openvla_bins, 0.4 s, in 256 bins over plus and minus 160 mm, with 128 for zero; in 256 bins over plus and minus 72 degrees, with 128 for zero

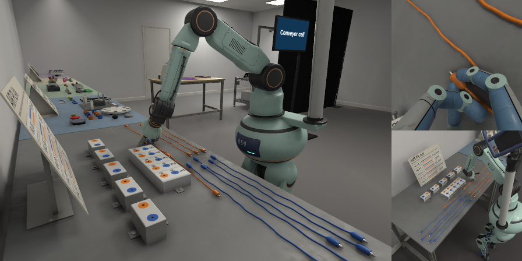R -239 52 1100, -44 56 70, 49 81 -34, 18, tips 0 28 102, 11 1 144, -12 1 144. Base. Camera 390, 1 -95 -30

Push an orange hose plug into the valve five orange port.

128 128 128 128 128 128 29 128 128 128 126 123 124 131 123 124 128 128 128
